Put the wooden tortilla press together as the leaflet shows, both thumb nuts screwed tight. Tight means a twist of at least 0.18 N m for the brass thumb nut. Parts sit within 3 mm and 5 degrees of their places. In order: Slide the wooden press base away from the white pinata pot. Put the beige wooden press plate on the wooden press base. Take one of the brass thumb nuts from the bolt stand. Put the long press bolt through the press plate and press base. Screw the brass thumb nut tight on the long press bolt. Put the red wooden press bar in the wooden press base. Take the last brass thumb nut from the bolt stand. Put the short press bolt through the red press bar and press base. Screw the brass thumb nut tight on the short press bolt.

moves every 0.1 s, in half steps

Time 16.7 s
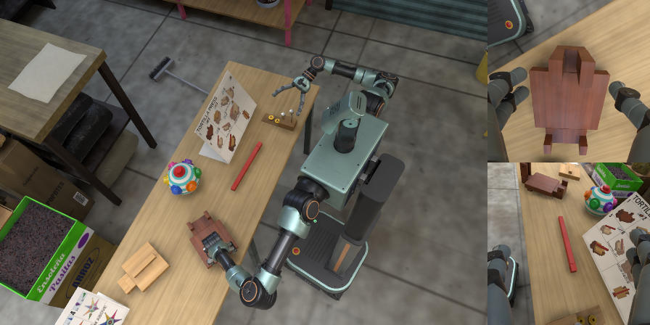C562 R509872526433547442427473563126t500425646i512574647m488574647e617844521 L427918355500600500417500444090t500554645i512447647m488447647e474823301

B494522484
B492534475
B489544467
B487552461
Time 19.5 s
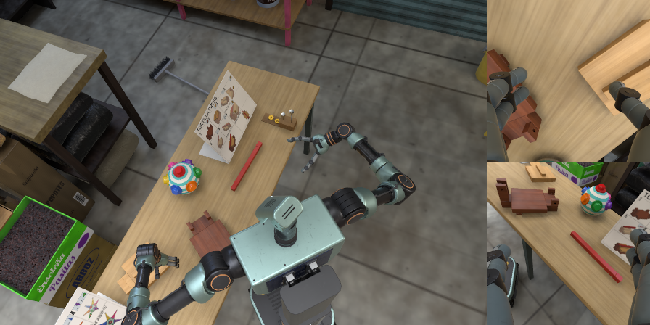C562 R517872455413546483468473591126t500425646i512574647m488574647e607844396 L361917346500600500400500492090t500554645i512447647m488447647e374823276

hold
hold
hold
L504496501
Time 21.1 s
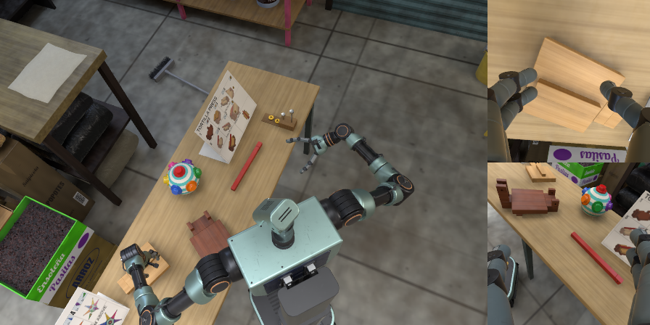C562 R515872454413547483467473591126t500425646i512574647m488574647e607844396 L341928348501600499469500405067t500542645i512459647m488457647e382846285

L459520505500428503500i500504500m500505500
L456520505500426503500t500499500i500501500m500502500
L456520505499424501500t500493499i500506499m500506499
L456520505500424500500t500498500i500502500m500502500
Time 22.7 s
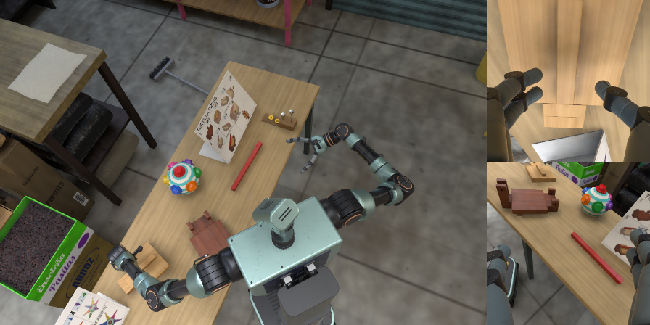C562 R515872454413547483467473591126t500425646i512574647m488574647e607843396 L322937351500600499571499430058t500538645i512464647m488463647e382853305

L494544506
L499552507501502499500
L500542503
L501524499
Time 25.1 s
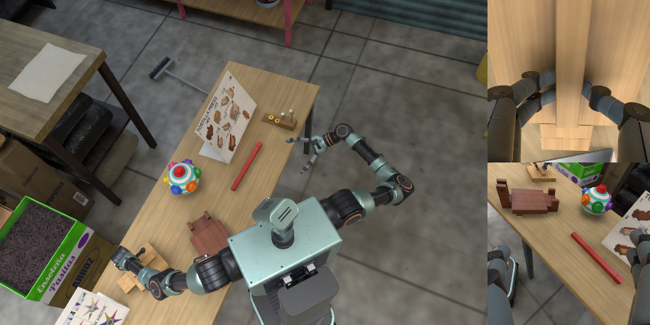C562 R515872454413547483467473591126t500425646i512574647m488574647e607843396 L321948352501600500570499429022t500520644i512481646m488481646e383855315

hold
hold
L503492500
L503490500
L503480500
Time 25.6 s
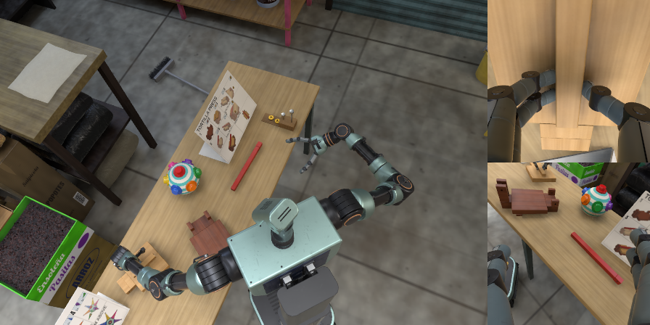C562 R515872454413547483467473591126t500425646i512574647m488574647e607843396 L321948352501600500570499429022t500520644i512481646m488481646e383855315

L501464499
L501444499
L506428500500502500500
L530438509500514500500
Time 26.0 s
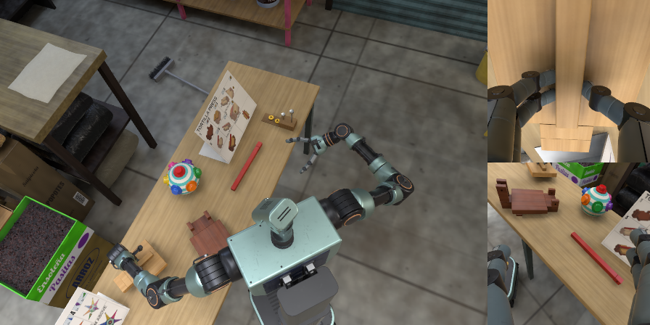C562 R515872454413547483467473591126t500425646i512574647m488574647e607843396 L321937352501600500569499428022t500520644i512481646m488481646e382854307

L554462519500528500500
L573476526500540500500
L577474530500546500500
L581474531501548499500
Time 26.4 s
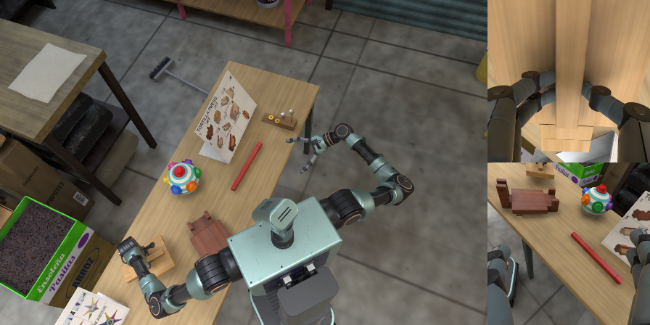C562 R515872454413547483467473591126t500425646i512574647m488574647e607843396 L336932358500600499546499411022t500520644i512481646m488481646e385855299

L580474533501546499500
L578474531500546500500
L578472531499548499500
L580474530500548497500
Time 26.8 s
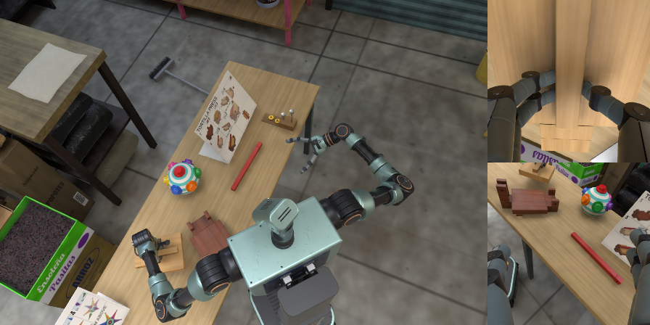C562 R515872454413547483467473591126t500425646i512574647m488574647e607843396 L352928365500600499513499401022t500520644i512481646m488481646e390859296

L578474531501546499500
L581476531500546500500
L581476531500546500500
L578476529500546500500
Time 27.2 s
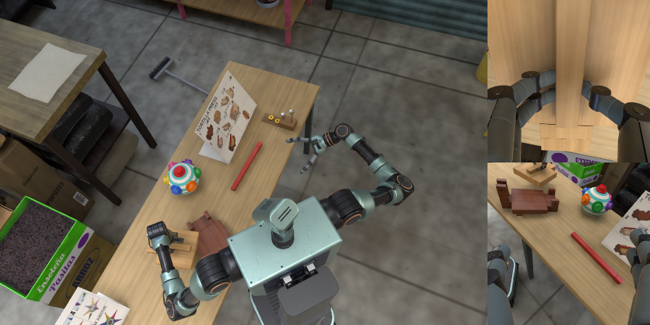C562 R515872454413547483467473591126t500425646i512574647m488574647e607843396 L369924371500600499479499402022t500520644i512481646m488481646e398865297

L577474527500546500500
L578474529500546500500
L580474530500546497500
L581474534500546497500
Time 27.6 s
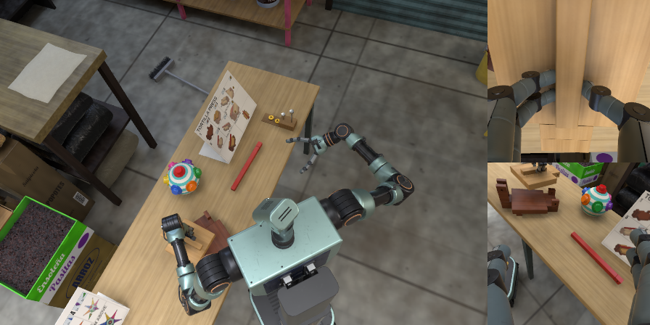C562 R515872454413547483467473591126t500425646i512574647m488574647e607843396 L385920378500600499447499415022t500520644i512481646m488481646e410872303

L580476533500546500500
L580476533500546500500
L575476529500544500500
L564478523500538500500
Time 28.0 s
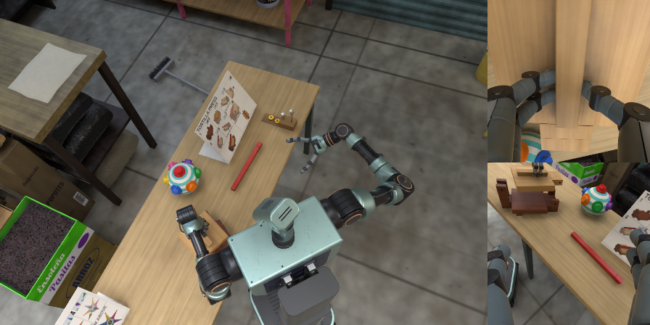C562 R516872454413547483467473591126t500425646i512574647m488574647e607843396 L401916384500600499423499436022t500520644i512481646m488481646e429878313

L548482516500530500500
L526488508500516500500
hold
hold
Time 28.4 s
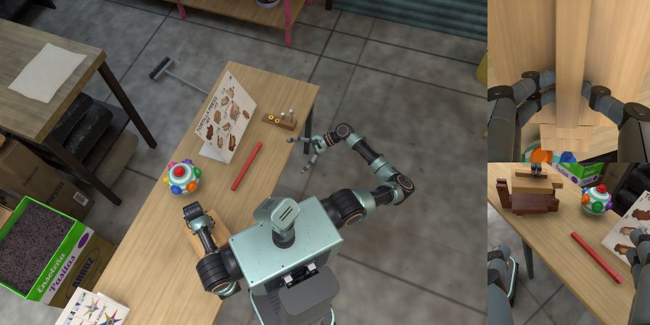C562 R516872454413547483467473591126t500425646i512574647m488574647e607843396 L406915386499600499417499444022t500520644i512481646m488481646e438879318

hold
hold
hold
L501496499
L500498497
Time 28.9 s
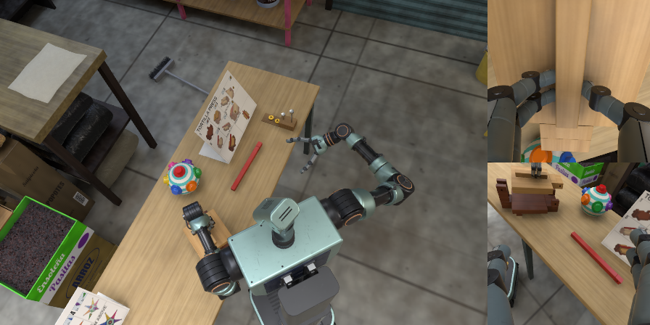C562 R516872454413547483467473591126t500425646i512574647m488574647e607843396 L406915386499600499417499444022t500520644i512481646m488481646e438879318

hold
hold
hold
L504516490500500497500
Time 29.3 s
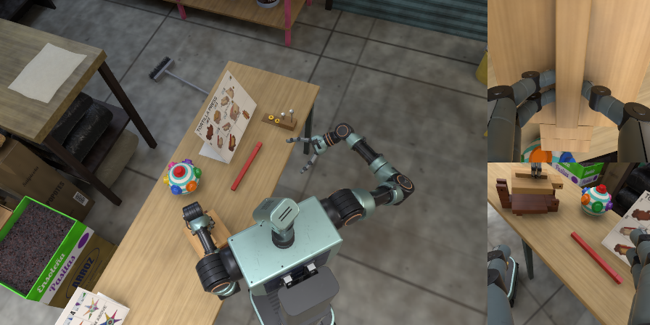C562 R516872454413547483467473591126t500425646i512574647m488574647e607843396 L406916386500600499417499444022t500520644i512481646m488481646e438879317

L508536483499500496500
L510544479499500496500
L507538482499502496500
L503530489
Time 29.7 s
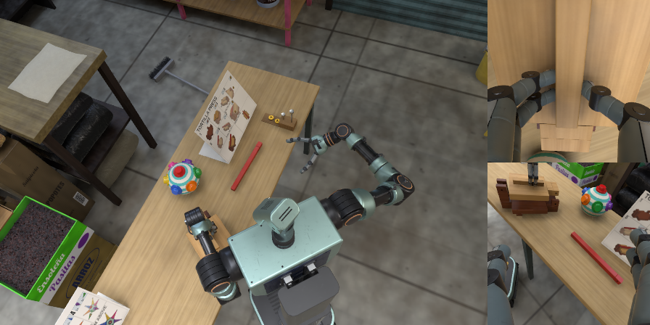C562 R516872454413547483467473591126t500425646i512574647m488574647e607843396 L408925383503600498417501445022t500520644i512481646m488481646e438879313

L501522493
L501510496
hold
hold
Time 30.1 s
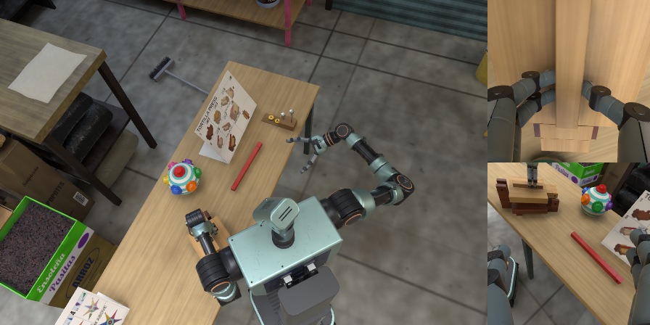C562 R516872454413547483467473591126t500425646i512574647m488574647e607843396 L408928382503600497417501445022t500520644i512481646m488481646e438879312

hold
hold
L499494499
L499492499
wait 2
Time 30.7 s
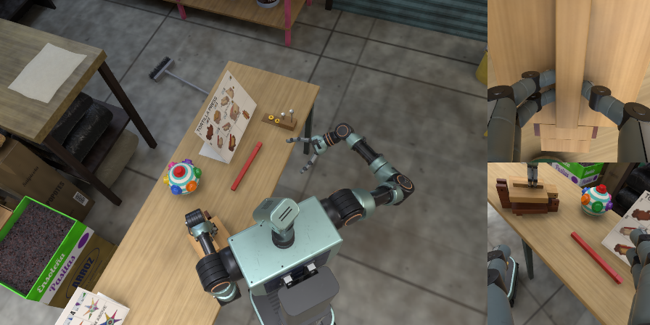C562 R516872454413547483467473591126t500425646i512574647m488574647e607843396 L408928382503600498417501445022t500520644i512481646m488481646e438879312

hold
L500496500500498500500
L500496503
L501498501
L501502499
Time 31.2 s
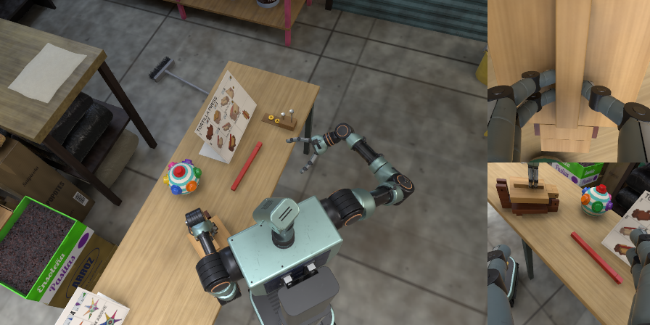C562 R516872454413547483467473591126t500425646i512574647m488574647e607843396 L408928383503600498417501444022t500520644i512481646m488481646e438879313

L500504497
L499504496
L499504496
L500504497
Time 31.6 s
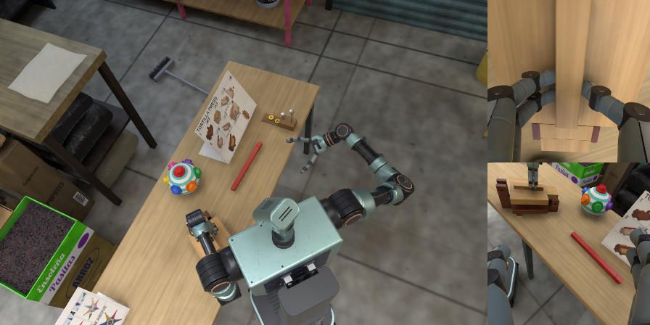C562 R516872454413547483467473591126t500425646i512574647m488574647e607843396 L408931383503600497417501444022t500520644i512481646m488481646e438879312

L501500499
hold
L500494497
hold
L500496497
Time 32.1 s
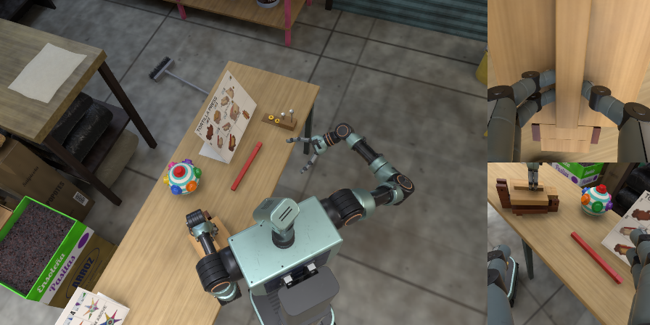C562 R516872454413547483467473591126t500425646i512574647m488574647e607843396 L408931383503600497417501444022t500520644i512481646m488481646e439879312

L500506497
L500516497
L500520497
L500518497
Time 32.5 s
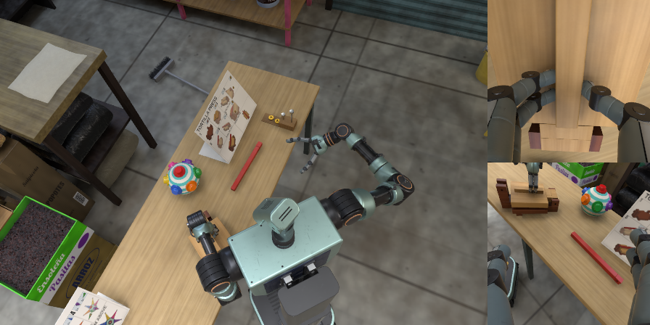C562 R516872454413547483467473591126t500425646i512574647m488574647e607843396 L408935383503600497417501444022t500520644i512481646m488481646e439879312

L500512497
L499506499
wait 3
L500498497t500486495i500512496m500512496
Lt500501500i500501500m500501500
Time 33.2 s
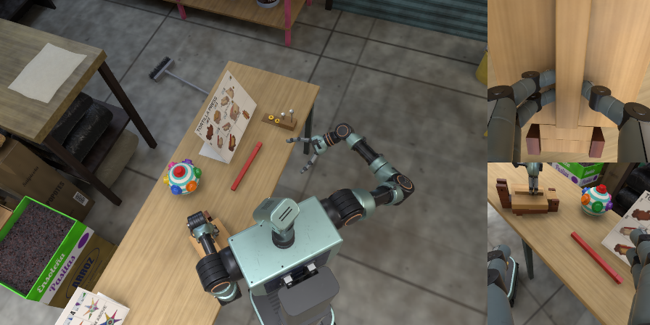C562 R516872454413547483467473591126t500425646i512574647m488574647e607843396 L407937383503600498417501444022t500520644i512481646m488481646e439879312

Lt500501500i500499500m500499500
Lt500502500i500497500m500497500
Lt500503500i500496500m500496500
Lt500505500i500494500m500494500
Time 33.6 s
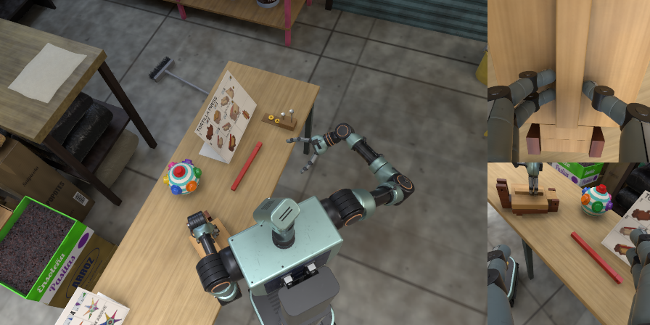C562 R516872454413547483467473591126t500425646i512574647m488574647e607844396 L408937383503600498417501444030t500524645i512477646m488477646e439879312

Lt500506500
Li500496500m500496500
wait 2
Lt500504500i500495500m500495500
hold
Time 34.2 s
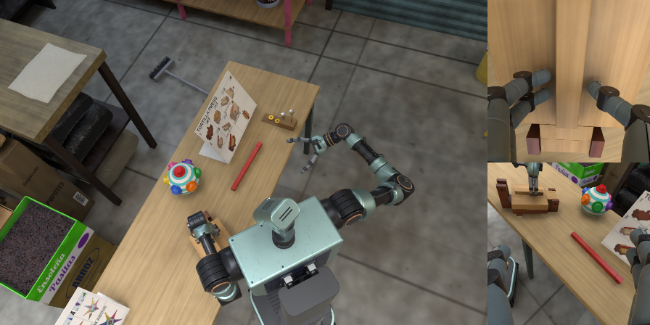C562 R516872454413547483467473591126t500425646i512574647m488574647e607844396 L408937383503600497417501444040t500529645i512472646m488472646e439879312

hold
hold
L500498497t500502500i500498500m500498500
L500494497
L500480497
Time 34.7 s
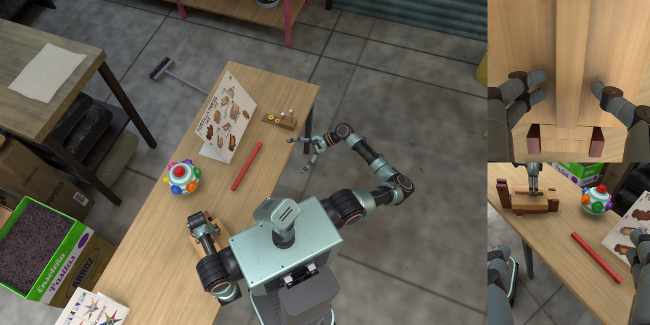C562 R516872454413547483467473591126t500425646i512574647m488574647e607844396 L408937383503600498417501444049t500533645i512467646m488467646e439879312

L500460497
L499444499
L499438499
L499450499
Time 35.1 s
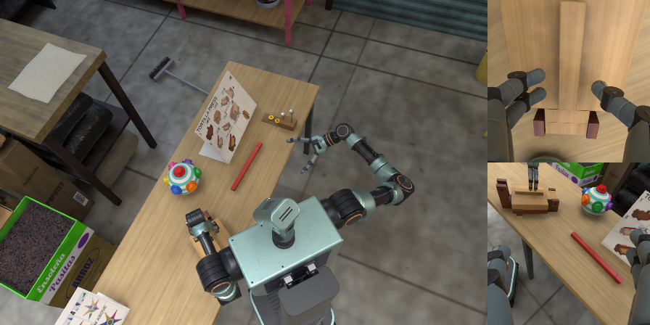C562 R516872454413547483467473591126t500425646i512574647m488574647e607844396 L408927383503600498417501444050t500534645i512467646m488467646e438879313

L499474499
hold
hold
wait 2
Lt500502501i500498501m500498501
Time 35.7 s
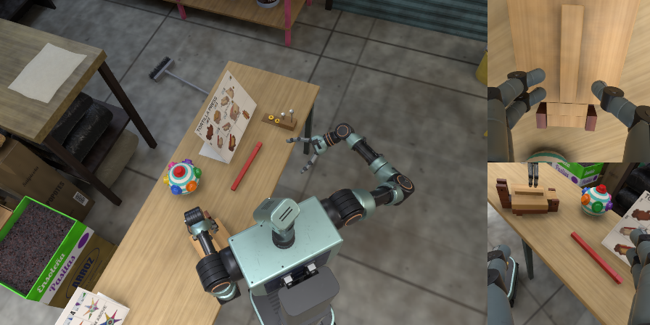C562 R516872454413547483467473591126t500425646i512574647m488574647e607844396 L408924383503600497417501444050t500534645i512467646m488467646e438879313

Lt500512504i500488503m500488503
Lt500527504i500476503m500476503
Lt500532501i500465500m500465500
Lt500527497i500474498m500474498
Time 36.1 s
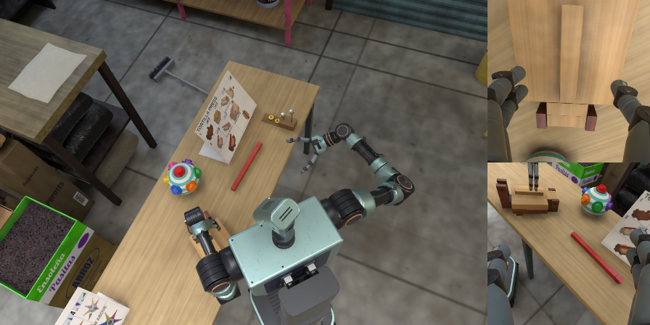C562 R516872454413547483467473591126t500425646i512574647m488574647e607844396 L407924383503600497417501444107t500562649i512438650m488439650e438879313

Lt500516497i500481497m500481497
Lt500510497
hold
Lt500502499
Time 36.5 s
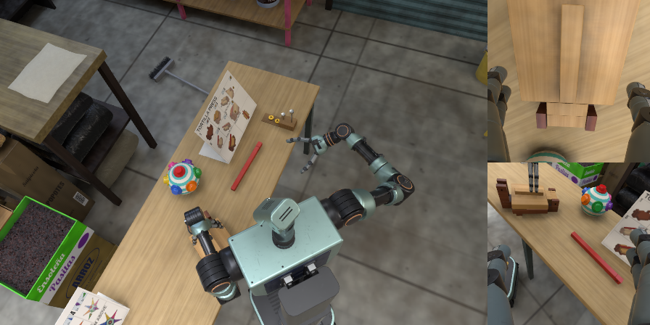C562 R516872454413547483467473591126t500425646i512574647m488574647e607844396 L408924383503600497417501444126t500575645i512426647m488426647e438879313

L483488495500490500500t500491500i500509500m500509500
L455472489501470501500t500487500i500512500m500512500
L428454486501452501500t500488499i500510499m500510499
L416442480500442503500t500492499i500510499m500509499
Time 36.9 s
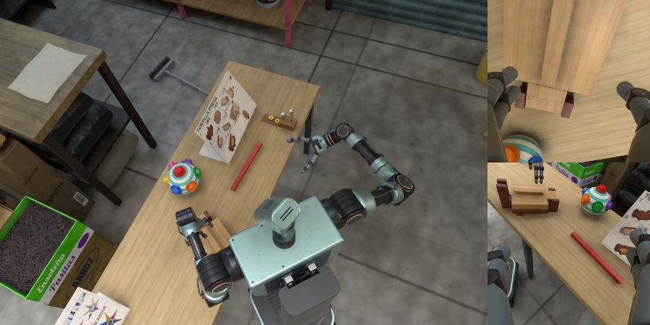C562 R516872454413547483467473591126t500425646i512574647m488574647e607844396 L397917381502600499433500426107t500562645i512438647m488438647e426878311

L423440479499446501500t500494500i500511500m500510500
L440446481500456500500t500494500i500512500m500512500
L464462485500470500500t500494500i500512500m500512500
L486482492t500494500i500511498m500511499
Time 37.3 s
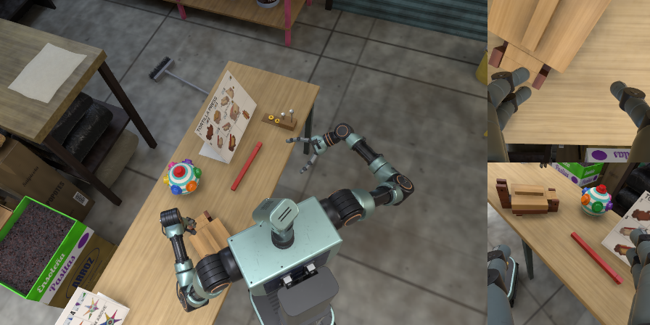C562 R515872454413547483467473591126t500425646i512574647m488574647e607844396 L386908378502600499457500410086t500555645i512452647m488451647e408872306

Lt500493500i500512492m500512493
Lt500492500i500512487m500512488
Lt500491498i500512486m500512485
Lt500491494i500504493m500509490
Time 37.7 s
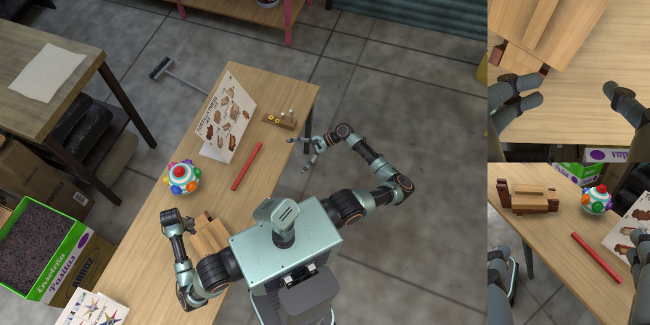C562 R516872454413547483467473591126t500425646i512574647m488574647e607844396 L386908378502600499457500410064t500547645i512466635m488466636e407871306

Lt500491491i500504496m500504495
L500500497t500490488i500503499m500502499
Lt500489492i500501499m500502499
L500500497t500489500i500505498m500508498
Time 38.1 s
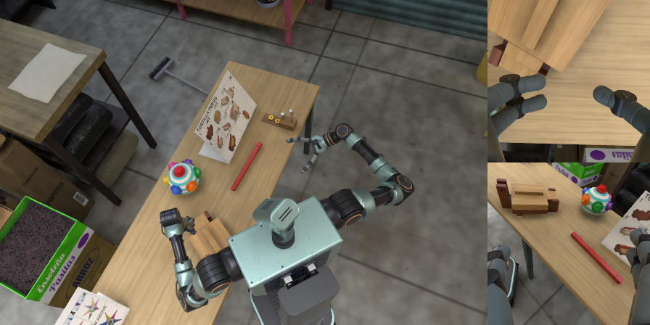C562 R516872454413547483467473591126t500425646i512574647m488574647e607844396 L386908378502600499456500410047t500534633i512470631m488470631e407872306

Lt500502501i500501499m500501500
Lt500502496
Lt500501495
B500491500
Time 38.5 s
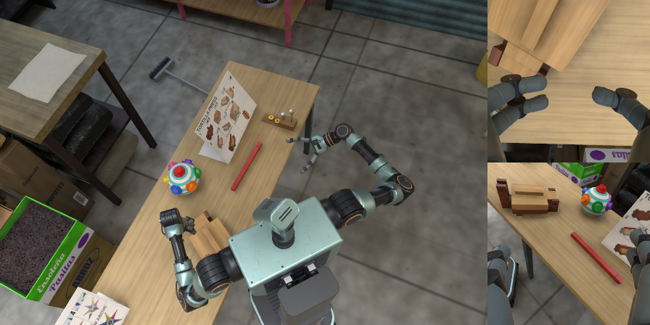C562 R516872454413547483467473591126t500425646i512574647m488574647e607844396 L386908378502600499456500410043t500532631i512471630m488472631e407871306

Lt500495499i500505499m500505498 B500476500
Lt500499499i500500501m500499500 B500460500
B501450500
Lt500501500m500497501 B501447500
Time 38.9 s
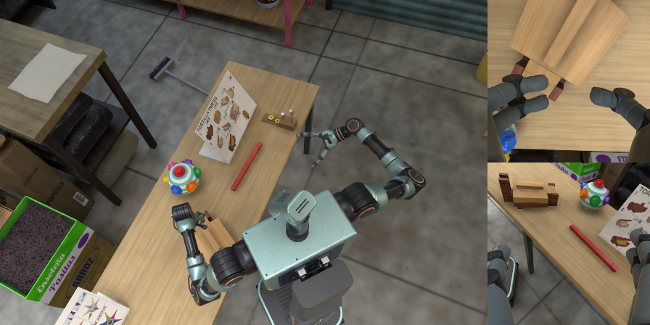C562 R531872462413547483467473591126t500425646i512574647m488574647e620843402 L401908385502600499457500410041t500530629i512472631m488472630e420872312

B500453500
Li500499500 B500467500
B500483500
B501495500
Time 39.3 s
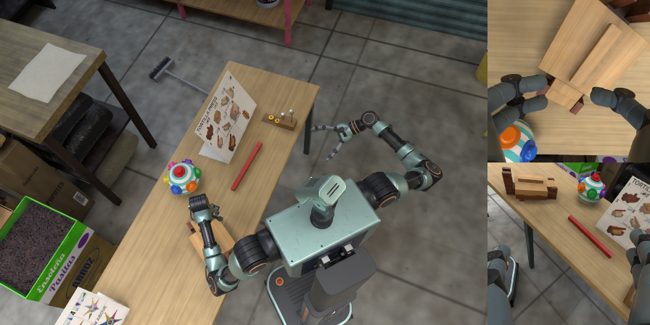C562 R544873468413546482468473591126t500425646i512574647m488574647e634844409 L414907392501600498457499410042t500530630i512471631m488471631e433871318

B504497500
B508491500
B512485500
B515479499
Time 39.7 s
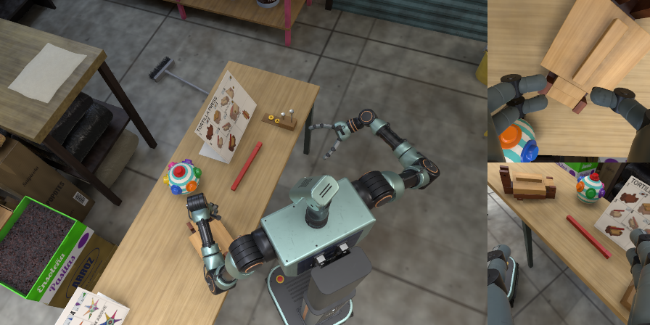C562 R543872471413547483467473591126t500425646i512574647m488574647e635844413 L414908395502600499456500410042t500530630i512471631m488471631e435872322

B519474499
B522470500
B525467501
B528464500
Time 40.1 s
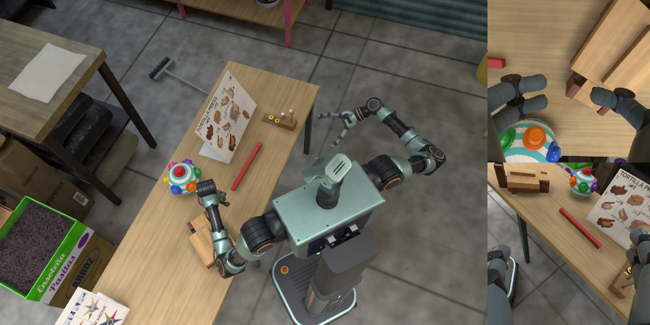C562 R552872486413547483467473591126t500425646i512574647m488574647e642844426 L423908410502600499456500410042t500530630i512471631m488471631e443872336

B531460500
B533456500
B536453500
B538450499
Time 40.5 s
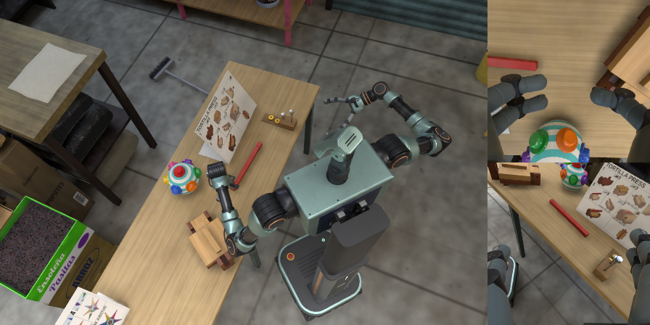C562 R563872508413547483467473591126t500425646i512574647m488574647e653844446 L434908432502600499456500410042t500530630i512471631m488471631e453872356

B540447500
B542444500
B544442500
B545441500
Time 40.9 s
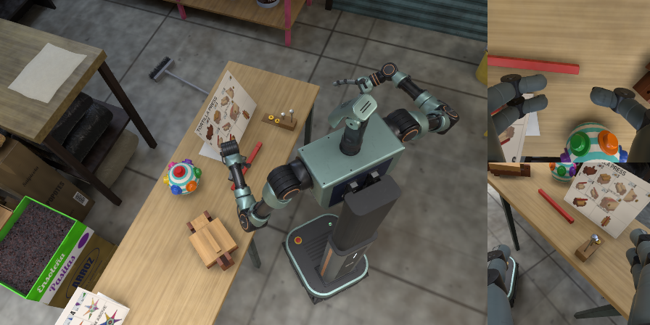C562 R577872534413547483468473591126t500425646i512574647m488574647e667844472 L447908458502600499456500410042t500530630i512471631m488471631e467871382

B545440500
B546439499
B547438499
B546439500
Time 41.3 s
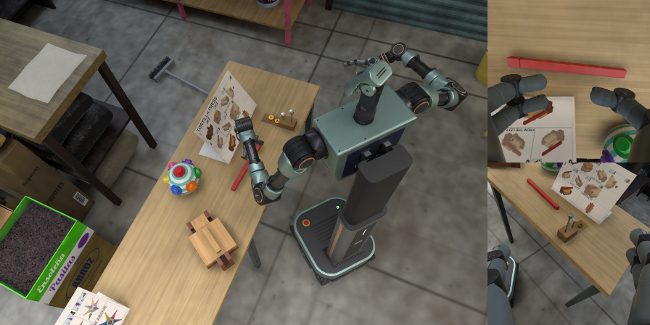C562 R592872562413547483468473591126t500425646i512574647m488574647e682844500 L463908487502600499456500410042t500530630i512471631m488471631e481871411

B546440500
B545441500
B544442500
B542444500
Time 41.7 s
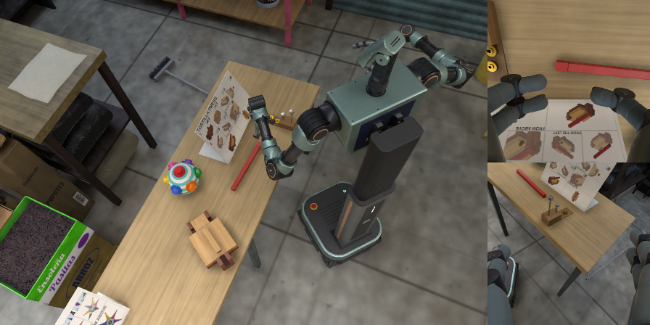C562 R607872590413547483468473591126t500425646i512574647m488574647e697843528 L477908514502600499456499410042t500530630i512471631m488471631e496871438

B541445500
B539448500
B537451500
B536452499
